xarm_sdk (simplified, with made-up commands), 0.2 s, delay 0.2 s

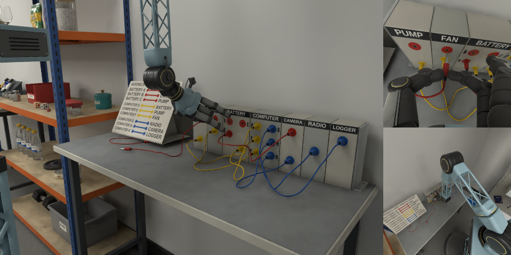R 648 -394 157, 67 -38 -64, -41 -90 11, 5, tips 0 -18 160, 30 92 178, 0 11 161, -30 91 177. Base. Camera -469 -713 412, 92 31 -24, 32 -95 -1
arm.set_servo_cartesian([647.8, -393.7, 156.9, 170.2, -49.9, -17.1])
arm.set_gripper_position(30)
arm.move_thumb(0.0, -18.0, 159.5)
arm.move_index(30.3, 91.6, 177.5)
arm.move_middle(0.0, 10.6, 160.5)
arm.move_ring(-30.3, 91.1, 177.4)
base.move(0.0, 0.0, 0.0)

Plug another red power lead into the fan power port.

arm.set_servo_cartesian([654.3, -398.8, 152.8, 170.2, -49.9, -15.2])
arm.set_gripper_position(0)
arm.move_thumb(0.0, -7.0, 152.6)
arm.move_index(30.3, 93.3, 176.6)
arm.move_middle(0.0, -5.5, 150.3)
arm.move_ring(-30.3, 92.9, 176.7)
base.move(0.1, 0.0, 0.0)
